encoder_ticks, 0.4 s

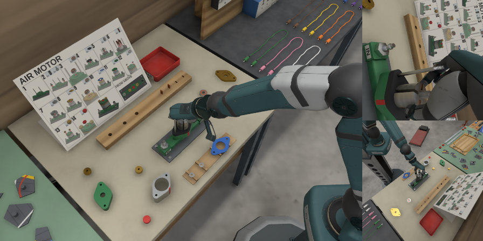R joints 40 24 115 -3 -34, 488 -371 106, -7 -38 -92, 97 -24 2, 22, tips 16 21 124, 15 71 125, 7 45 64. Torso joints 630. Base. Camera 514 238 964, -2 -58 -82, -100 3 0
2507,2324,3362,2009,1662,22,16,21,124,15,71,125,7,45,64,630,0,0,2048

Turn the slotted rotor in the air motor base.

2507,2324,3362,2009,1661,30,15,15,124,15,79,125,7,44,66,630,0,0,2048
